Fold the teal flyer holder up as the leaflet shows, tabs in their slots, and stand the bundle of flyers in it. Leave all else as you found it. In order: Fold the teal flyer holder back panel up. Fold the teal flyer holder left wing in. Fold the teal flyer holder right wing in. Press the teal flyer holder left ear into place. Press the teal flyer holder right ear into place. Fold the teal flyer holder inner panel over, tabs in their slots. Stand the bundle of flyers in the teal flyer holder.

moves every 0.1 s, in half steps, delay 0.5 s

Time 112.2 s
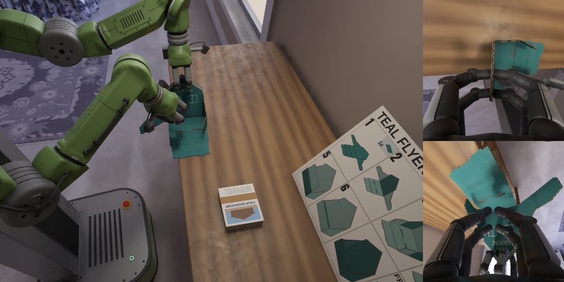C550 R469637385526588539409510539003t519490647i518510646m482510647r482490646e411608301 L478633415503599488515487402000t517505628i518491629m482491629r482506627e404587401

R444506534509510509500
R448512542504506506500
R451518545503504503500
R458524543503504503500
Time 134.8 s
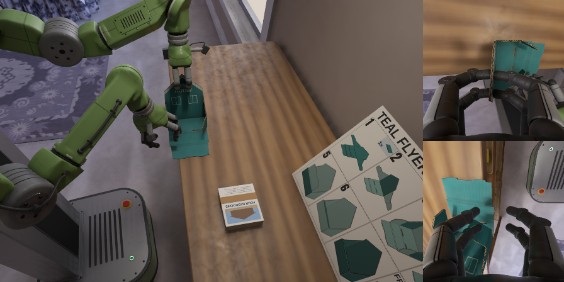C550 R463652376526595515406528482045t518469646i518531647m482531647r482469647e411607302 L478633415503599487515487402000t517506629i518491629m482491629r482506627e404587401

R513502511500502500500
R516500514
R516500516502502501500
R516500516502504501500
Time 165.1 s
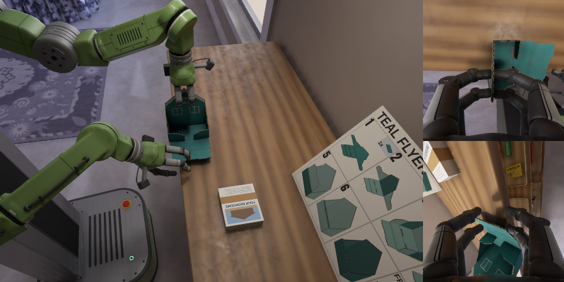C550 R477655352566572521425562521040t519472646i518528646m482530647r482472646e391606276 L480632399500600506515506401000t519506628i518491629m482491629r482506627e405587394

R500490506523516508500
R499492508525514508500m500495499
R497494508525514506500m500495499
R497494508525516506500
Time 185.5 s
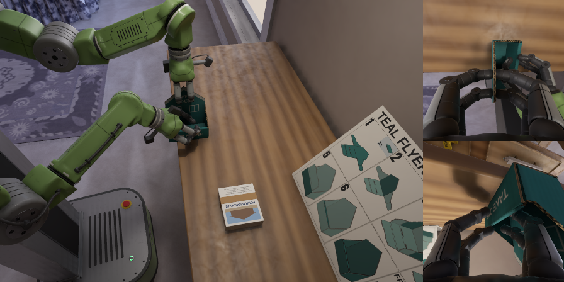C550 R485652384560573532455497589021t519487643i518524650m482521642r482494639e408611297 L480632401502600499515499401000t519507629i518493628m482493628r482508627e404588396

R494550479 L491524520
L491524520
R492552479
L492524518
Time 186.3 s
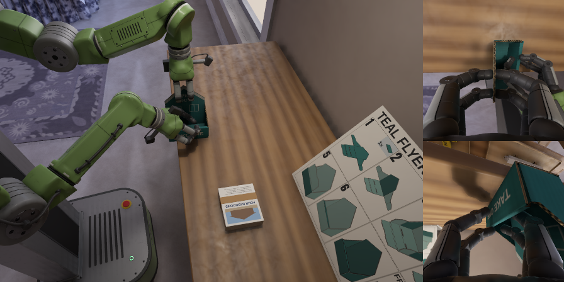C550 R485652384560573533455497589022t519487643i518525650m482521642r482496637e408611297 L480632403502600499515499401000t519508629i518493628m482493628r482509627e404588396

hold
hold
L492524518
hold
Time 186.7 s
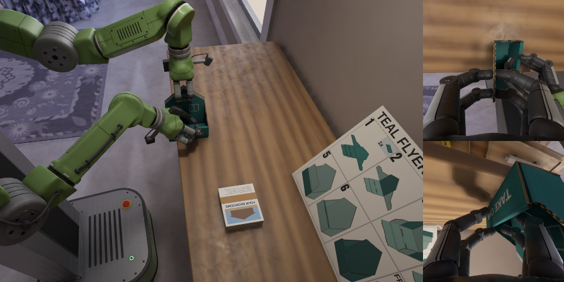C550 R485652384560573533455497589022t519487643i518526650m482521642r482496637e408611297 L480632403502600499515499401000t519508629i518493628m482494628r482509627e404588396

hold
Rt499498503i500489496m500502504r500489510
hold
Rt500499502
Rt500503501i500491497m500498501r500488510
Rt500504501i500491497m500496501r500489510
Rt500504500i500491497r500489510
Rt500505500i500493498m500495500
R490552486t500505500i500493498m500494500r500489510
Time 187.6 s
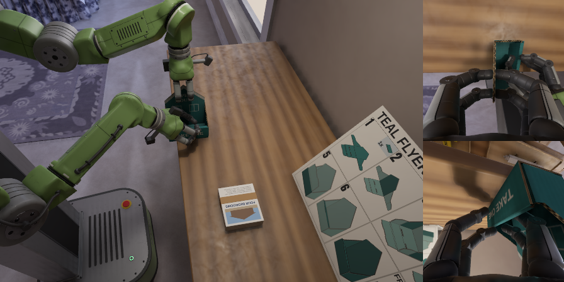C550 R486652383561573532456497590027t518485646i518529649m482523646r482499637e407611297 L480632403502600499515499401000t519508629i518493628m482493628r482509627e404588396

Rt500505500i500494498m500494500
Rt500504500i500494498m500495500
Ri500495498m500499499r500488510
Ri500496498r500489510
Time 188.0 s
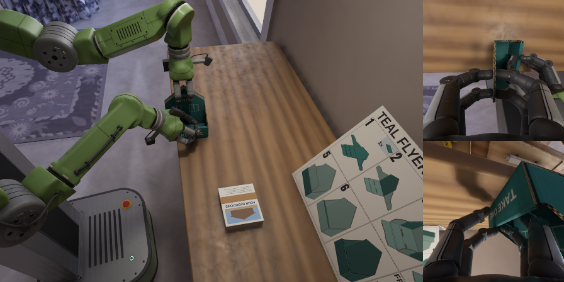C550 R486652383561573532456497590026t518490647i518532649m482519647r482502637e407611297 L480632403502600499515499401000t519508629i518493628m482493628r482509627e404588396

Ri500497498 L494524517
Ri500498499
Ri500499499m500499500
Rr500488510
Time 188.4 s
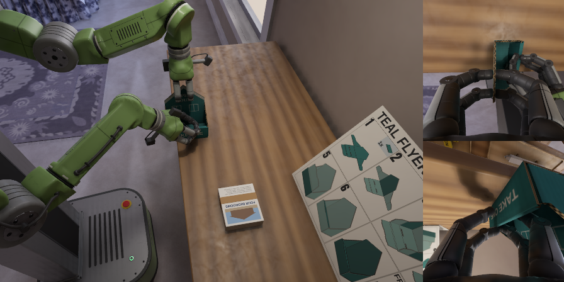C550 R486652383561573532456497590023t518496647i518534648m482517648r482504637e407611296 L480632403502600499514499401000t519508629i518494628m482493628r482509627e404588396

Ri500499499
Ri500500499
Rm500498499
Ri500499500
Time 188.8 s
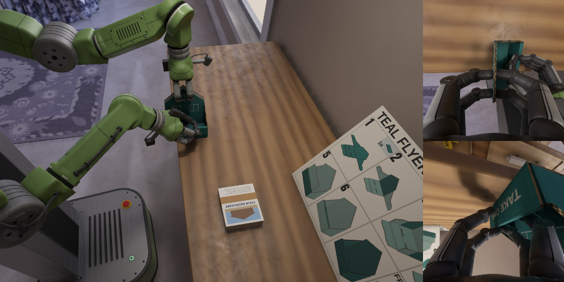C550 R486653382561573532456497590025t518496647i518537647m482518647r482506636e407611296 L479632403502600499514499401000t519508629i518494628m482493628r482509627e404588396

Ri500499500
Rt500504498i500494500m500492498r500488509
Rt500514493i500477496m500478491r500500503
Rt500523485i500460488m500463480r500513494
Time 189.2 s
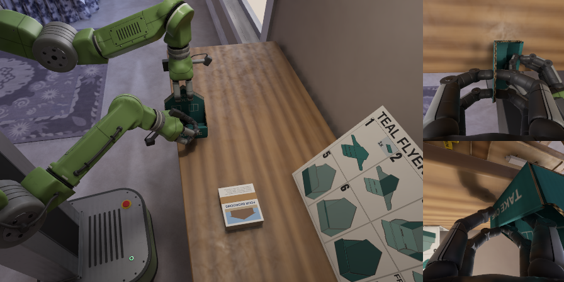C550 R486653382561573532456497590029t518496647i518541647m482519647r482506636e407611296 L479632403502600499514499401000t519508629i518494628m482493628r482509627e404588396

Rt500525481i500450480m500455470r500522486
Rt500520485i500454481
Rr500518489
Ri500456482r500515491
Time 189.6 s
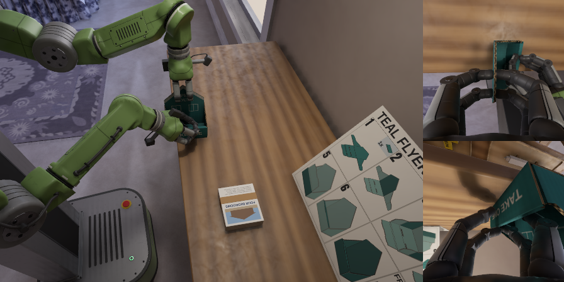C550 R486653382560573532456497590022t518501644i518539647m482518647r482506636e407611296 L479632403502600499514499401000t519508629i518494628m482493628r482509627e404588396

hold
hold
hold
hold
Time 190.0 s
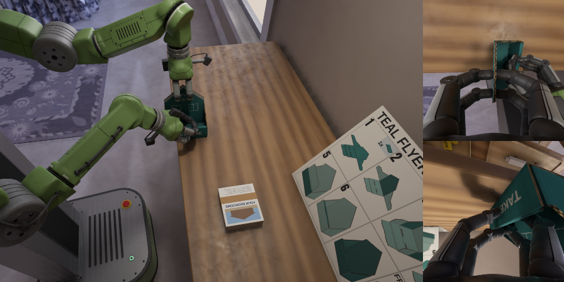C550 R485653383560573532456496590012t518506641i518535646m482517646r482512633e407611297 L479632403502600499514499401000t519508629i518494628m482493628r482509627e404588396

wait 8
R492544487492500506500
R492544487496500505500
R492544485498500506500
R492544485500500506500
R492542485502500507500
R492542485503500505500
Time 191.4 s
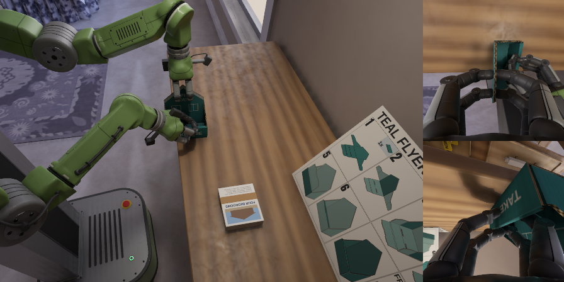C550 R485653383559574532456496590012t518506641i518535646m482517646r482512633e407611297 L479632403502600499514499401000t519508629i518494628m482493628r482509627e404588396

R492542485503500505500
R492540485504500508500
R492540485504500508500
R492540485502502507500
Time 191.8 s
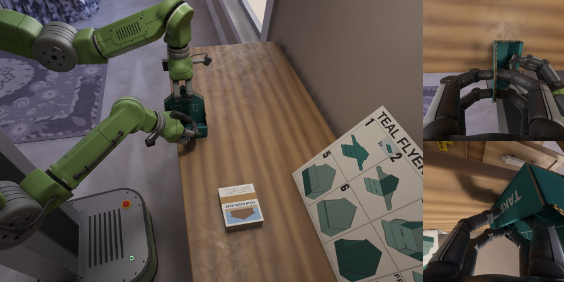C550 R486653383558572537456489589012t518506641i518534646m482518646r482513633e406611295 L479632403502600499514499401000t519508629i518494628m482493628r482509627e404588396

R492538485502502507500
R492538485500500506500
R492538487498500506500
Rt501519486i500456481r500510494
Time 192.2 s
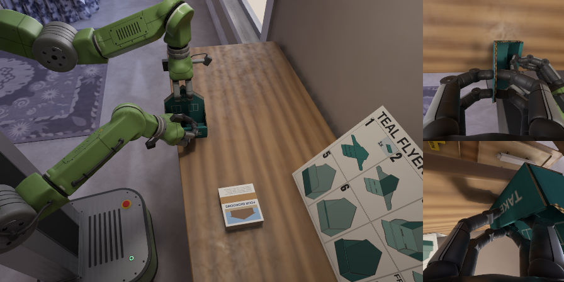C550 R486654382557570543455482588011t518507641i518534646m482519647r482515632e404611293 L479632403502600499514499401000t519508629i518494628m482493628r482509627e404588396

hold
hold
hold
Rm500493496
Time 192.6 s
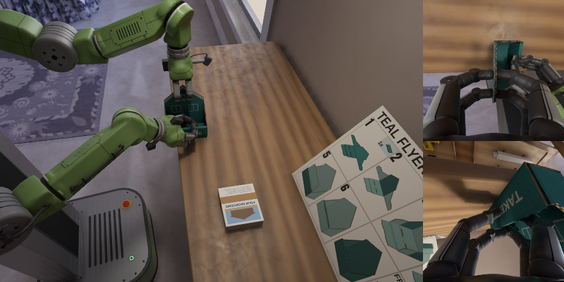C550 R486654382557568546455479587011t518507641i518534646m482520647r482517631e403611292 L479632403502600499514499401000t519508629i518494628m482493628r482509627e404588396

Rm500511500
hold
Rm500512499
Rm500505500
Rm500501500
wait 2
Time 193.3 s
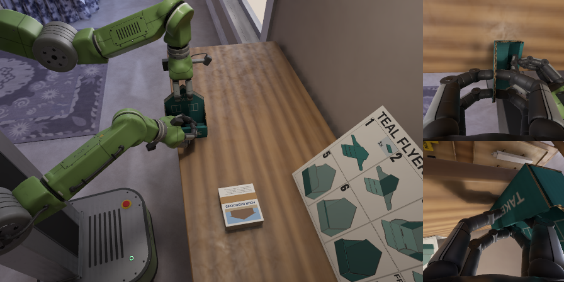C550 R486654382557568546456478587011t517509639i518536646m482529647r482524627e403611292 L479632404502600499514499401000t519508629i518494628m482493628r482508627e404588396

hold
R489524496491500501500t501509494i500475494 L497522508501498503500
R486514504489502501500t500499500i500499500 L497522503503498503500
R487506508489502501500i500501500m500502500r500499500 L497520501503498503500
R490498511494502500500t500500499i500502500m500503500r500498501 L498520499503500503500
R493488515497502497500t501501499i500502500m500504500r500497501 L497520497503500503500
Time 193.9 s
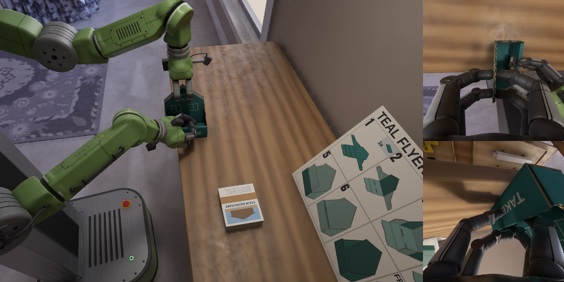C550 R486654382556568546457477587011t517509639i518536646m482532647r482526625e403611292 L479632404502600499514499401000t519508629i518494628m482493628r482508627e404588396

R493486515497502497500t501501498i500501500r500495503 L497518495
R493484515497504497500t501502498m500501500r500494504 L496518494501498503500
R493486515t500504496m500498500r500495503 L496518494
R494486513498502499500t500507495m500497500 L496518494501500503500
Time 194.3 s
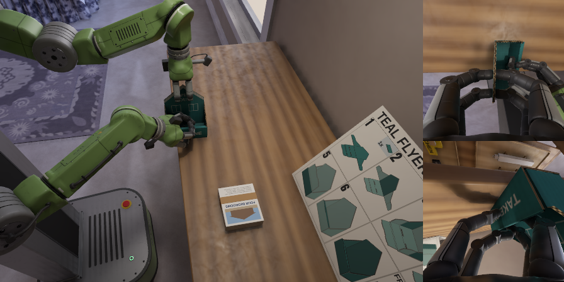C550 R484654382557571541459481589018t516504642i518538646m482533647r482526625e404611292 L479632403502600501513501401000t519508629i518493628m482493628r482508627e404588396

R491484514499504497500t499510494m500495500 L496518494
R491486514501504498500t499513493m500495500
R493488515t499516491m500495500
R496490513502502501500t499518490m500495500
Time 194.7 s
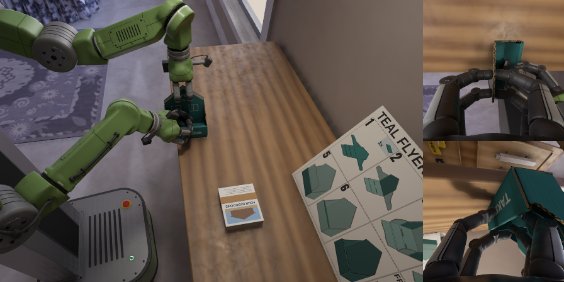C550 R483652384560571538461485591028t518496645i518540647m482536647r482521629e405611293 L479632402501600503513503401000t519507629i518493628m482492628r482508627e403587395

Rt499520488m500495500
R498490512503500499500t499522487m500495500
Rt500523486m500495500
Rt500524485m500495500
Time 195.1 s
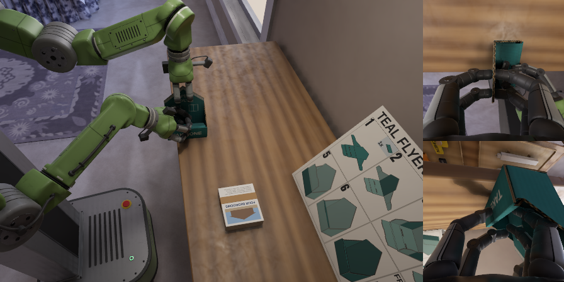C550 R481651385561571535463487592032t517492645i518540647m482531647r482519630e406611294 L479632402501600504513504401000t519507629i518492628m482492628r482507627e404587395

Rt500524485m500495500 L497518497499498502500
Rt500525484m500494500
Rt500525483i500497500
Rt499525482
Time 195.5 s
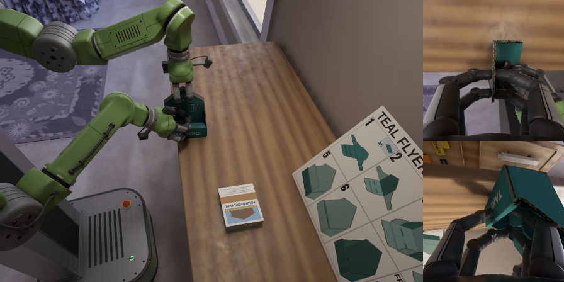C550 R481651385562571534463488592030t517495644i518541647m482525647r482519630e406611294 L479632402501600504512504401000t519507629i518492628m482491628r482507627e404587395

Rt499525481i500496499
Rt499525481
Rt500525480i500496499
Rt500525480i500496500
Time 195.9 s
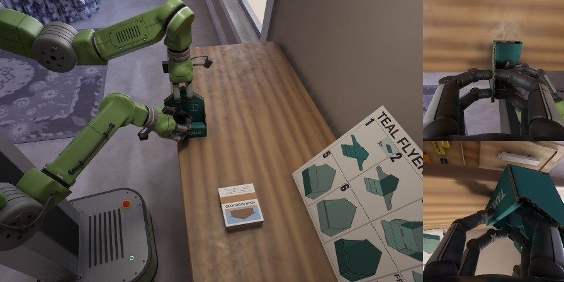C550 R481651385562571534463488592029t517497644i518542647m482523648r482517630e406611294 L479632402501600505512504401000t519506629i518492628m482491628r482506627e404587395

Rt500525480
Rt500525480i500495500
hold
hold
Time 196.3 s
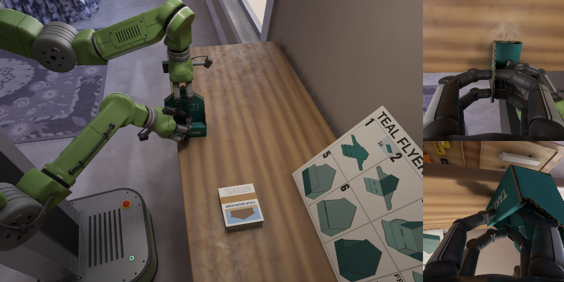C550 R481651385562571534463488592026t516499642i518541646m482522648r482517630e406611294 L479632402501600505512504401000t519506629i518492628m482490628r482506627e404587395

hold
Ri500487501
hold
hold
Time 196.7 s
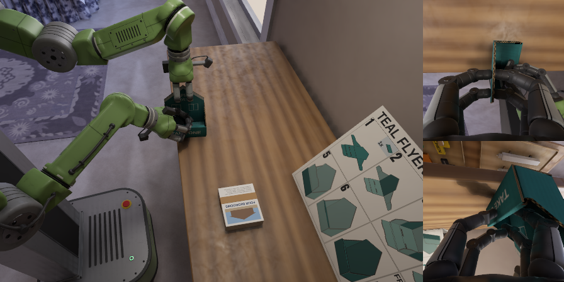C550 R481651385562571534463488592024t517501641i518541646m482522648r482517630e406611294 L479632403501600505512504401000t519506629i518491628m482490628r482505627e404587395

hold
hold
hold
hold
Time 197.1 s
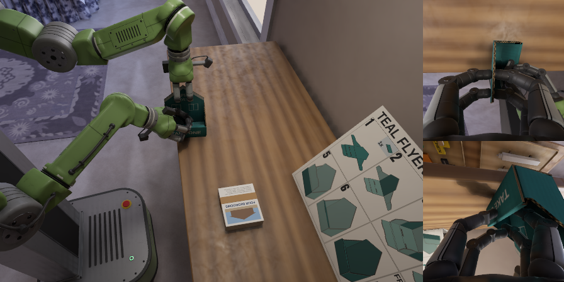C550 R481651385562571534463488592020t517501641i518537647m482522648r482517630e406611294 L479632403501600505512504401000t519506629i518491628m482490628r482505627e404587395

hold
hold
Rt500489503i500499500m500499500r500485511
Rt500479504i500500501m500499500
